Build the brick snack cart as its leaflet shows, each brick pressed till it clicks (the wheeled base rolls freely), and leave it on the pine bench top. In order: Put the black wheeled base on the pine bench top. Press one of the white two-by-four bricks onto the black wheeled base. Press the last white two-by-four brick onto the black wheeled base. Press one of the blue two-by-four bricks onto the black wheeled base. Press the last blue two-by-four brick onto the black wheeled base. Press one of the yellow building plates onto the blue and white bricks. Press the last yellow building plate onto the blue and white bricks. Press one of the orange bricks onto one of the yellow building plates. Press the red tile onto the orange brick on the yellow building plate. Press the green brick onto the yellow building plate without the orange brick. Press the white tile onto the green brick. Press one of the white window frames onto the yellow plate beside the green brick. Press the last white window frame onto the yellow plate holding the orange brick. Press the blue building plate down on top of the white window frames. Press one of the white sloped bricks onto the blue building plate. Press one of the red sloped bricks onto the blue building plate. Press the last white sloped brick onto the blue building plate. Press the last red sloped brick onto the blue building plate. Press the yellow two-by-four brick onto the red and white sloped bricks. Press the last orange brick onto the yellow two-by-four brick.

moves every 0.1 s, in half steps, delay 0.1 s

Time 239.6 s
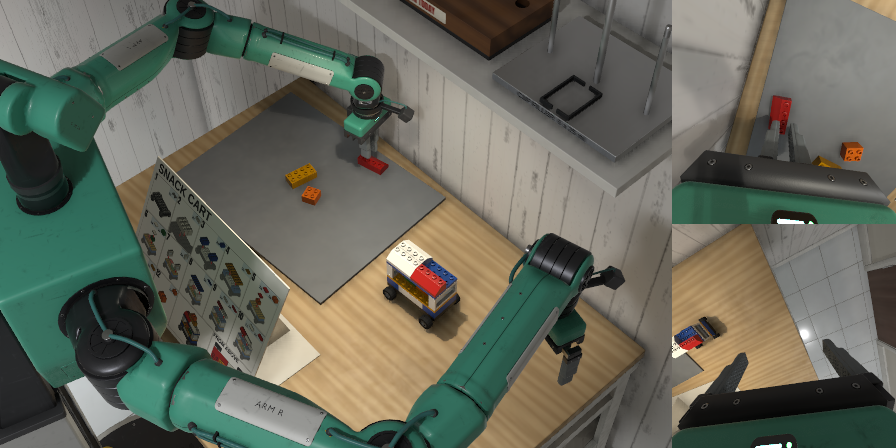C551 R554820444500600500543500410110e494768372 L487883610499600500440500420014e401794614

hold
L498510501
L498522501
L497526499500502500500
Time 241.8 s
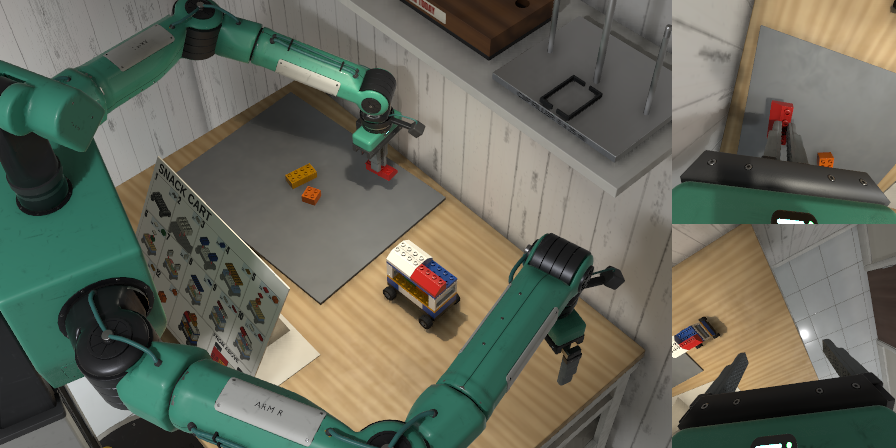C551 R554820444500600500543500410110e494769372 L493877593500600501437501422008e406792611

L529456399498504501500
L527460400498504501500
L528462407500504500500
L529464404500506500500
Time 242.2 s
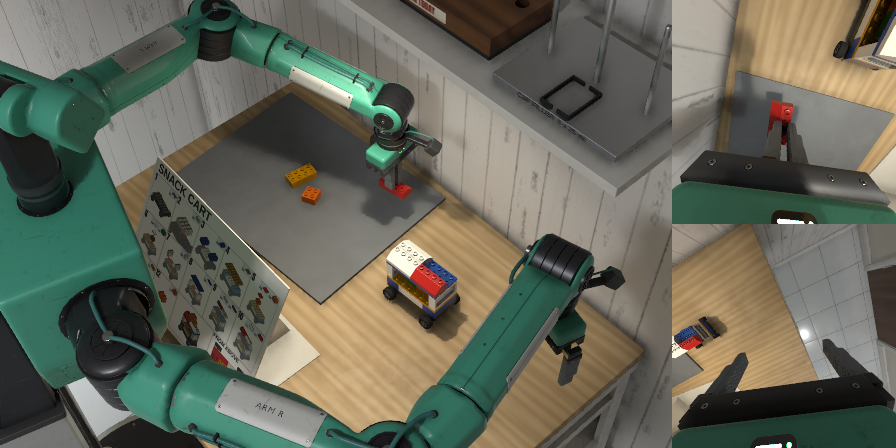C551 R554820443500600500543500410110e494769372 L501867570499600501435500424008e418787603

L532464400499506498500e556488444
L533464402499504498500e553484443
L534464401500504500500e554488436
L532470400500504500500e554498429
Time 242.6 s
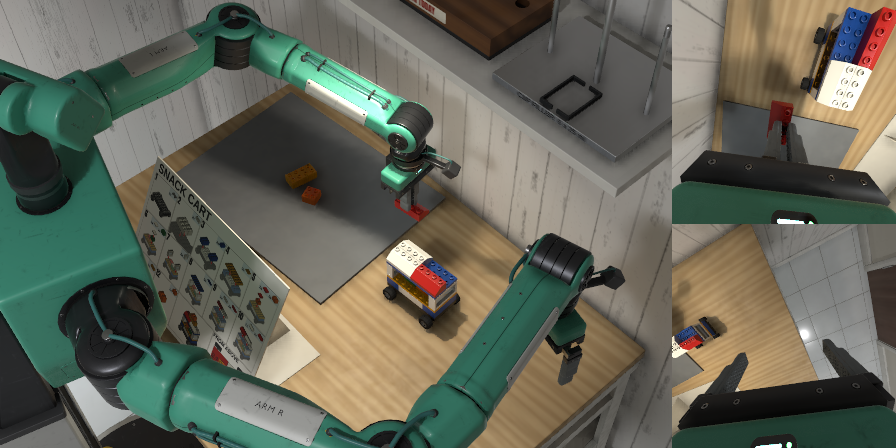C551 R554820443500600500543500410110e494769372 L509860548499600501432500427008e429784591

L532470397499504498500e552494425
L529478399499506498500e549496423
L530482401
L528490411500504500500
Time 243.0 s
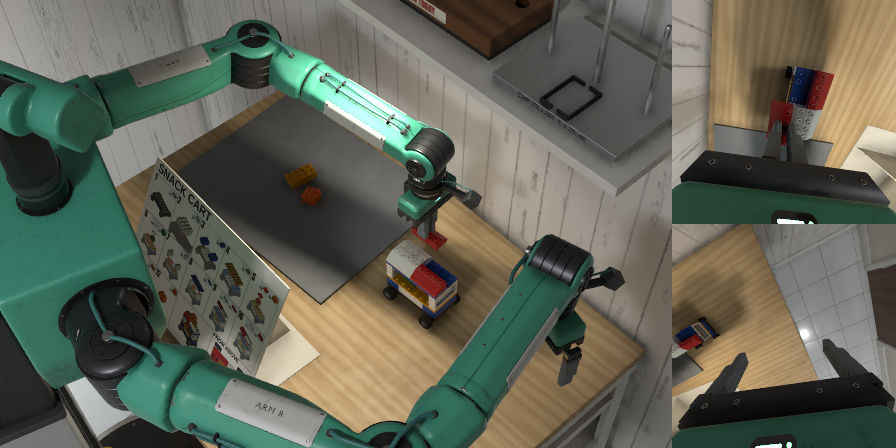C551 R554820443500600500543500410110e494769372 L515856529500600500430500429008e437783580

L519510432500504500500
L509524463
L501532490
L497528502
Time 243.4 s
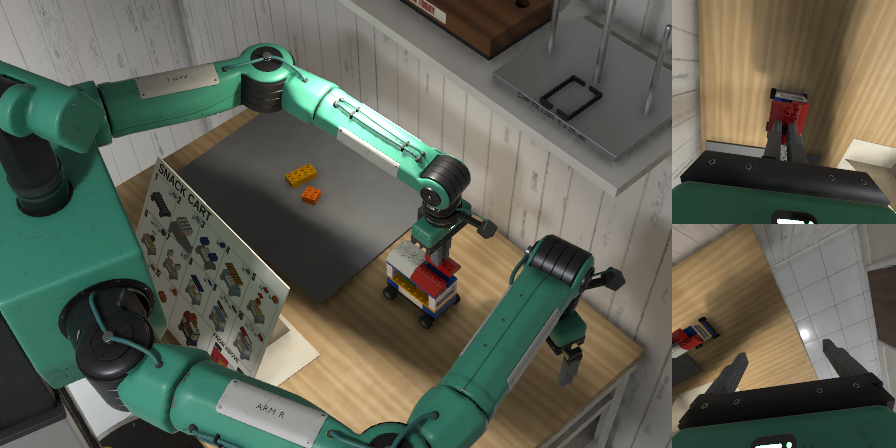C551 R554820443500600500543500410110e494768372 L520860517499600501428500430008e443787567

L495520503
L496512500
L497508502
hold
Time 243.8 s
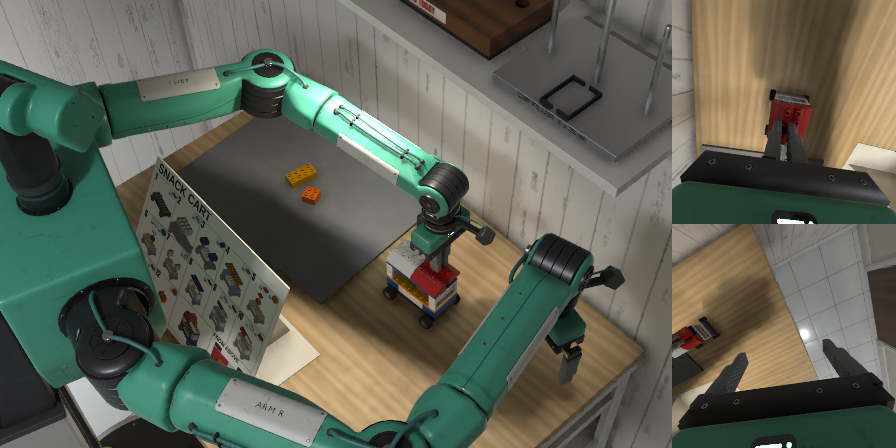C551 R554820443500600500543500410110e494768372 L520863517500600500428500430008e443788566

hold
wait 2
L496500500
L496502500
hold
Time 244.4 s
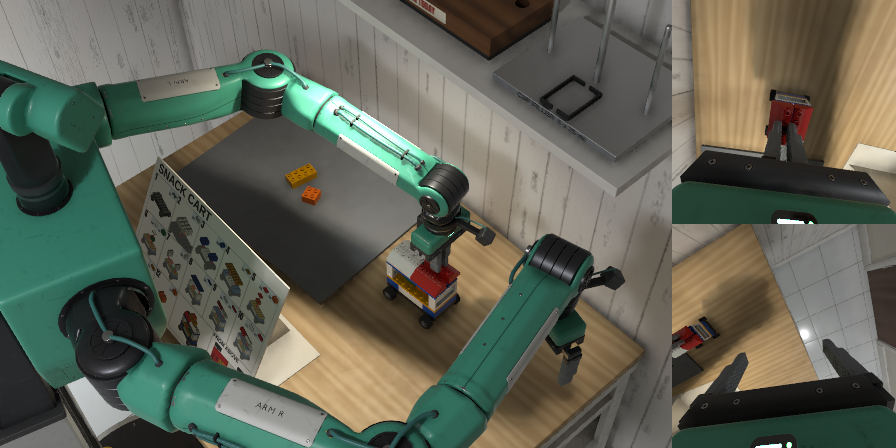C551 R554820443500600500543500410110e494768372 L520864517500600500428500430008e443789566

hold
hold
L495500503
L493502504
L493502504e501498497
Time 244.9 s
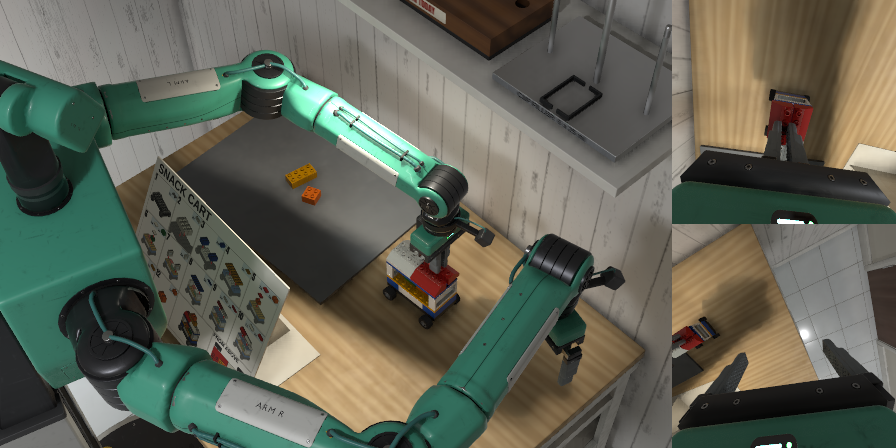C551 R554820443500600500543500410110e494768372 L519865517499600500428500430008e442789566

L493502504
L495502503
L494506501
L496504500
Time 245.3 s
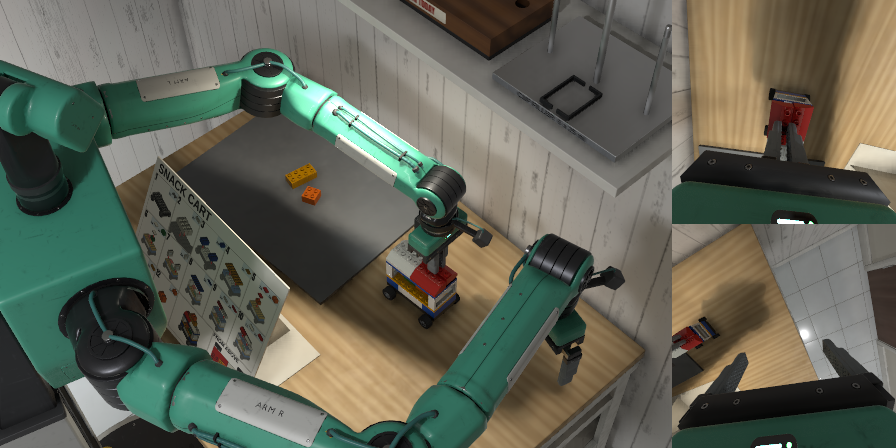C551 R554820443500600500543500410110e494768372 L519866518500600500428500430008e442789567

L497502499
hold
hold
hold
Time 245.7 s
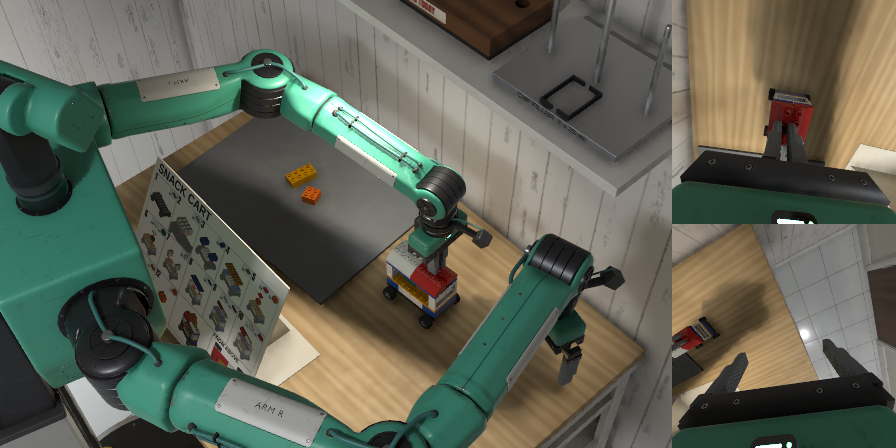C551 R554820443500600500543500410110e494768372 L519866518500600500428500430008e442789567

hold
L494502501
hold
L493504499
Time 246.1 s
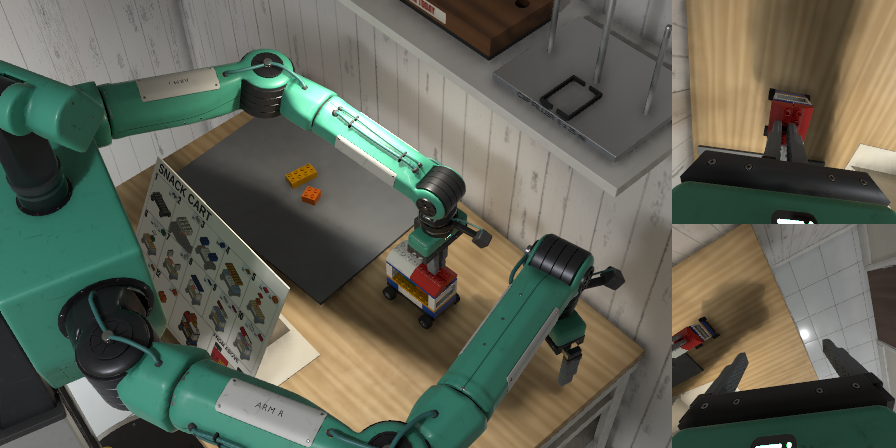C551 R554820443500600500543500410110e494768372 L518866518500600500428500430008e442789567

hold
hold
hold
L496496497
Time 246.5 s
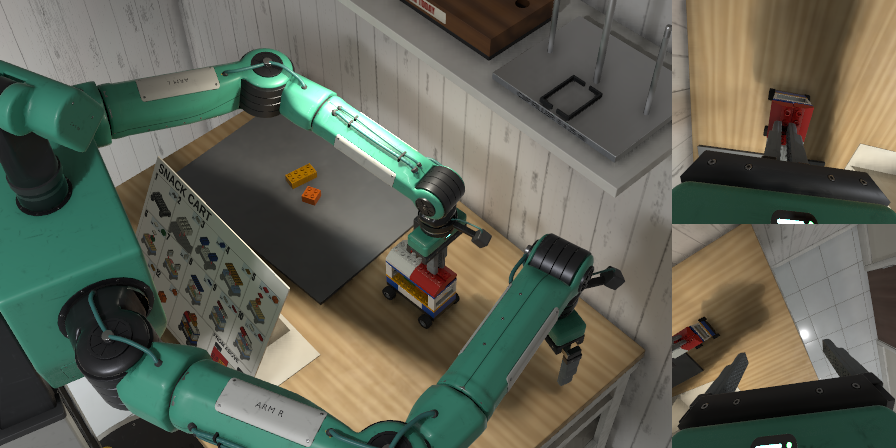C551 R554820443500600500543500410110e494768372 L518866518500600500428500430008e442789568

L497490499
hold
L497496499500502500500
L496500500
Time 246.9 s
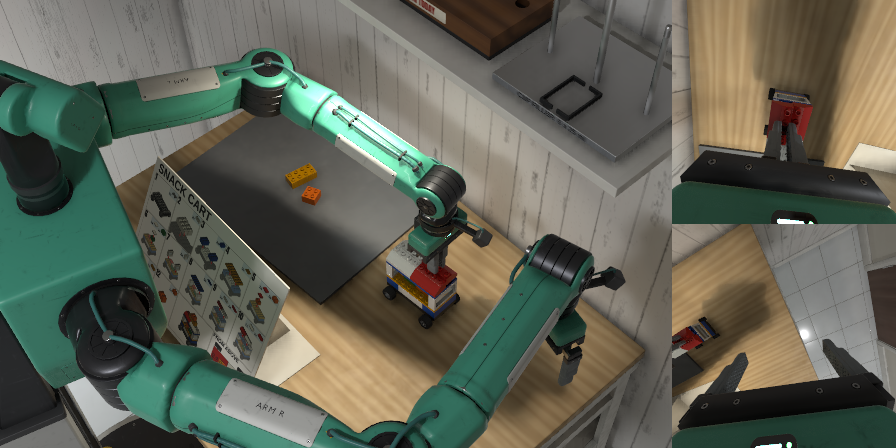C551 R554820443500600500543500410110e494768372 L518865517499600500428500430008e442789567

L495500503
L495502503
L494504501
L495504498
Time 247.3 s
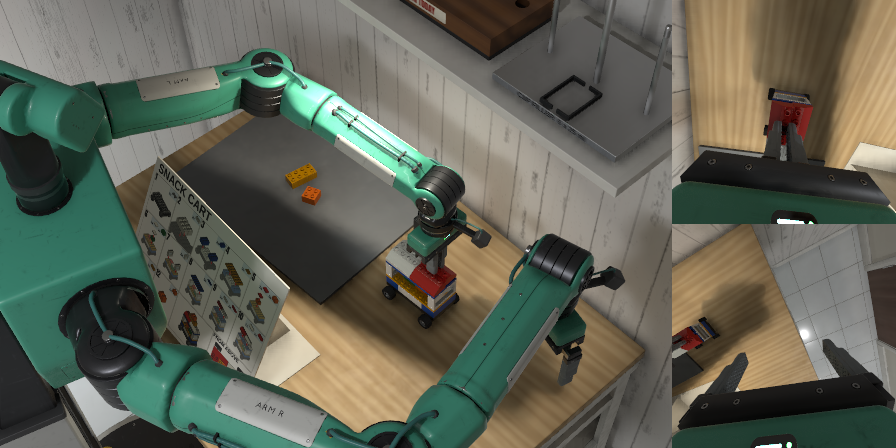C551 R554820443500600500543500410110e494768372 L518866518499600501428500431008e442789568

L496502500
hold
hold
hold
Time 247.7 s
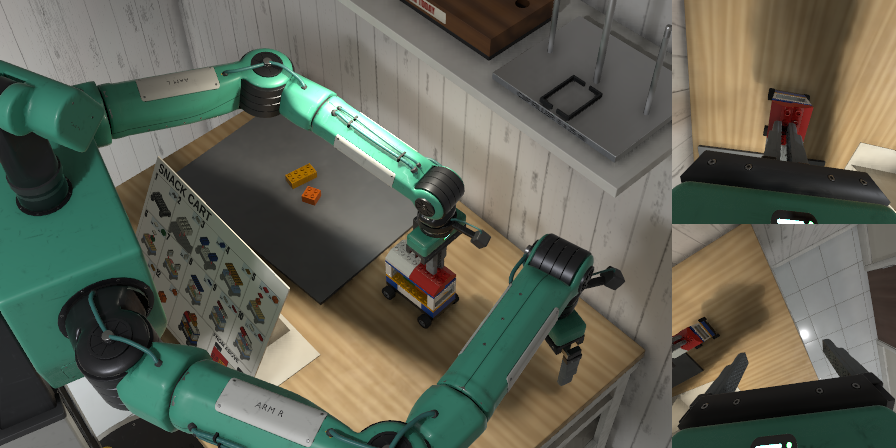C551 R554820443500600500543500410110e494768372 L518866518500600500428500431008e442789568

L496500500
L496498500
L497496499
L497496499500500500515
L497496499500500500504
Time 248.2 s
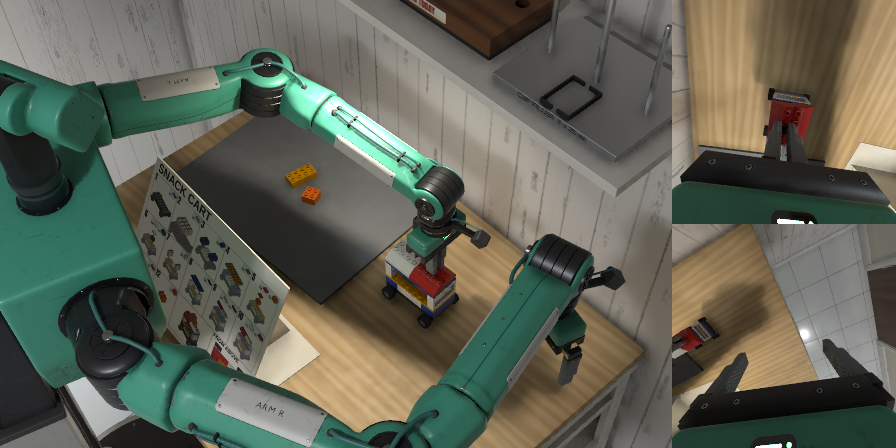C551 R554820443500600500543500410110e494768372 L518866518499600501428500431008e442789568

L496496500
L496494500
L497490502499500498524
hold
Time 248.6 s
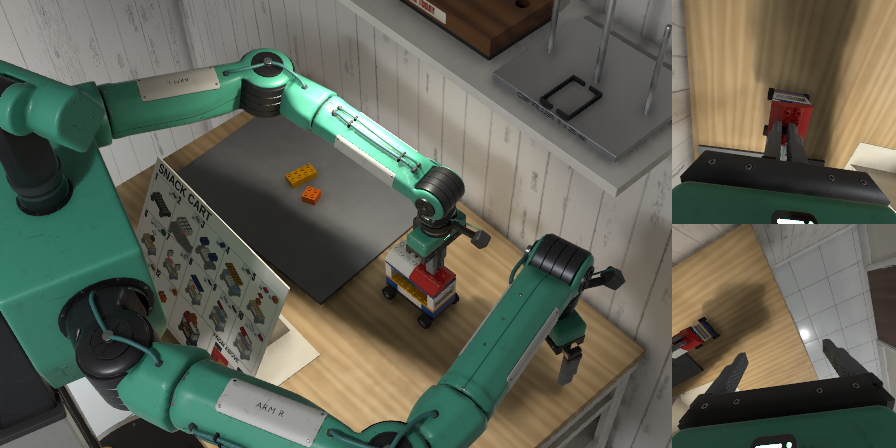C551 R554820443500600500543500410110e494768372 L518865517499600501428500431016e442789568

L498496501500500500500
hold
L496498500
L489500492
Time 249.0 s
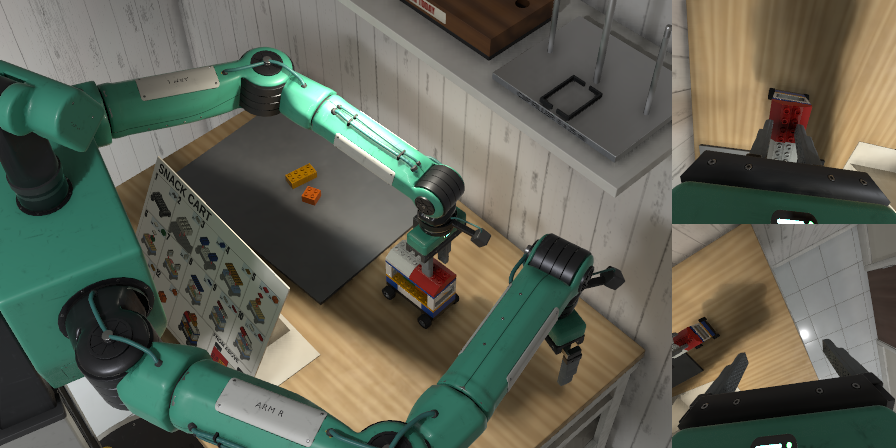C551 R554820443500600500543500410110e494768372 L518865517500600501428500431032e442789568

L484500488
L488502491
L494502497
L497506499
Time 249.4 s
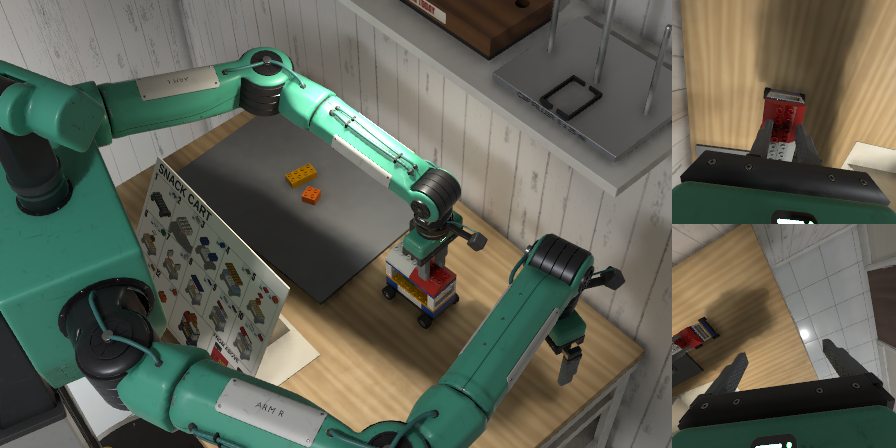C551 R554820443500600500543500410110e494768372 L516865516500600501428500431032e442789568

L498508501
L497510502
L497512502
L495516503
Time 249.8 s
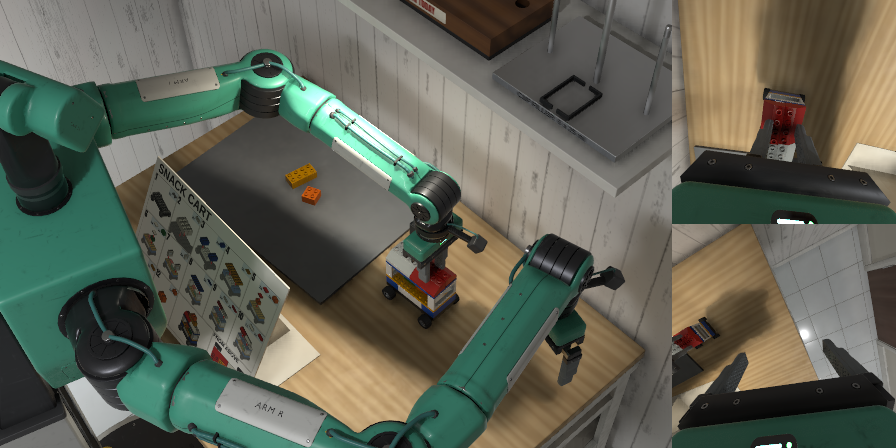C551 R554820443500600500543500410110e494768372 L516866515500600501428501431032e442790568

L495520503
L497526502
L497528502
L494530501
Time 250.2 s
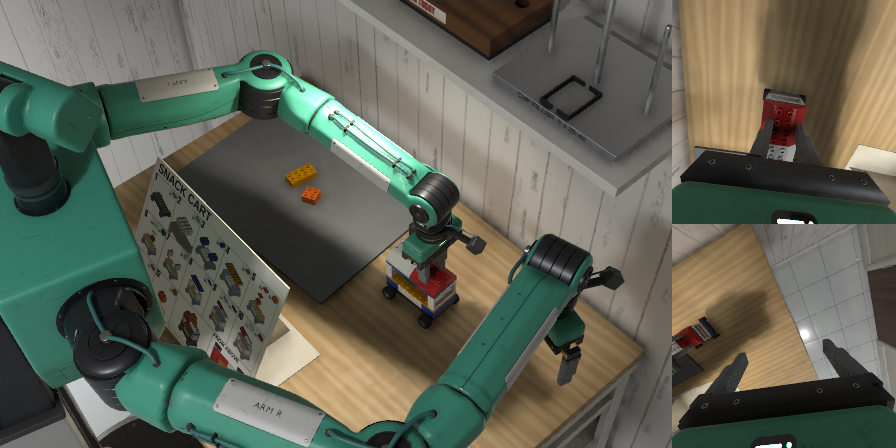C551 R554820443500600500543500410110e494768372 L517867515501600501428501431032e442790567

L493534504e501514490
hold
hold
hold
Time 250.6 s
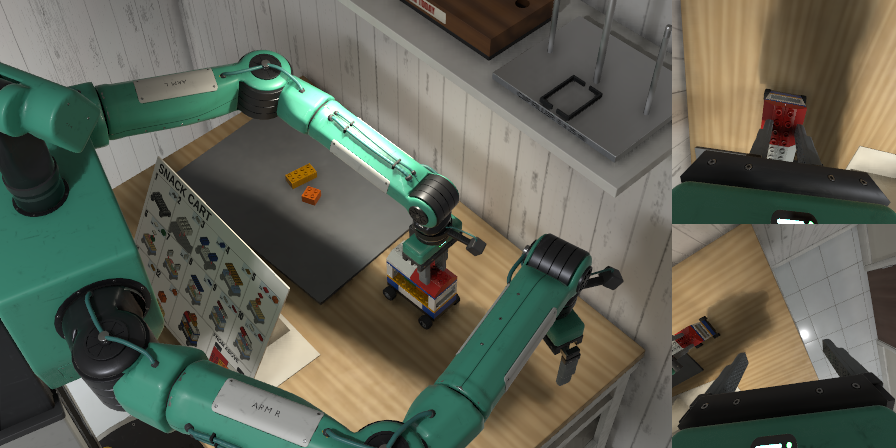C551 R553820443500600500543500410110e494768372 L517867515502600502428503431032e442789567

L492506502
L490480503
L484464513
L472456527498502501500
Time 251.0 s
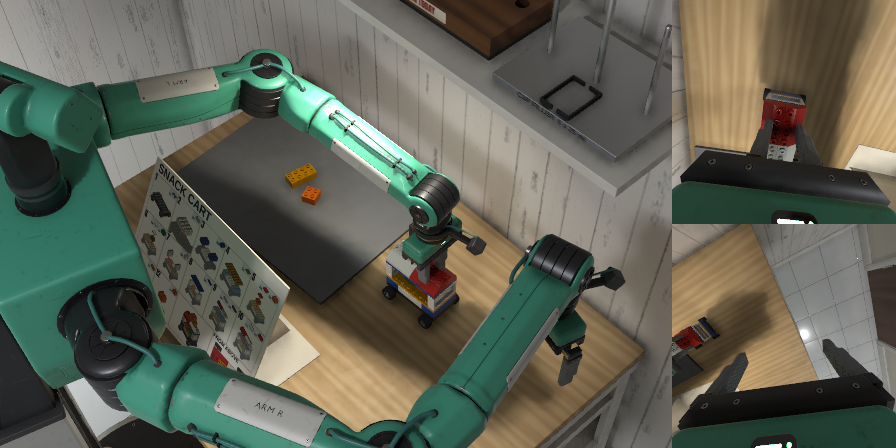C551 R555821444499600500543500410110e494769372 L516865516500600501428501431032e441788569

L453466551498504501500
L444478572498504501530e462482576
L439490584500504500500e455486580
L436500586500506500500e450492578
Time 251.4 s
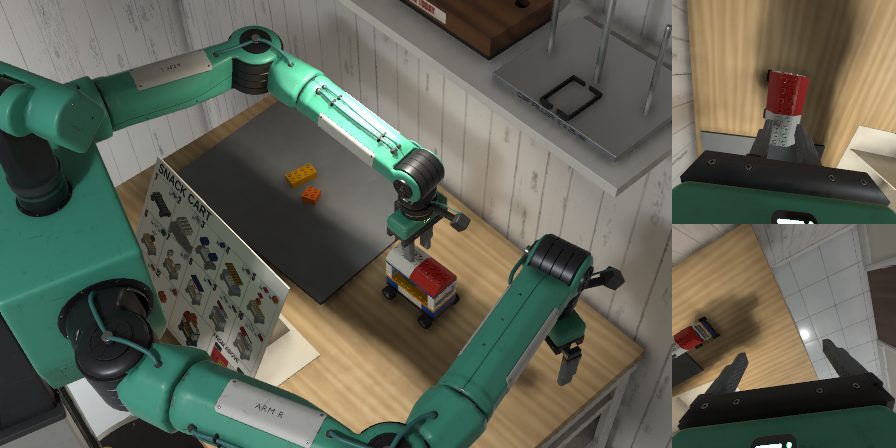C551 R554820443500600500543500410110e494768372 L507859527500600500426500433051e433783586

L432508588501506502500e441496579
L429510590501506502500e433498578
L433510585498506501500e437502567
L435510584498506501500e435504561
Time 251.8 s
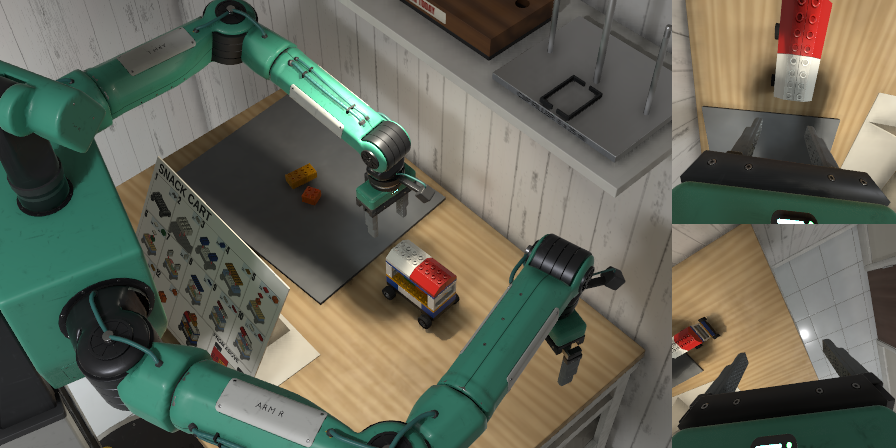C551 R554820443500600500543500410110e494769372 L494861543500600501423501436062e423782599

L436516586500506500500e430502559
L435520589500506500500e428502556
L433520590501506502500
L434518591501506502500
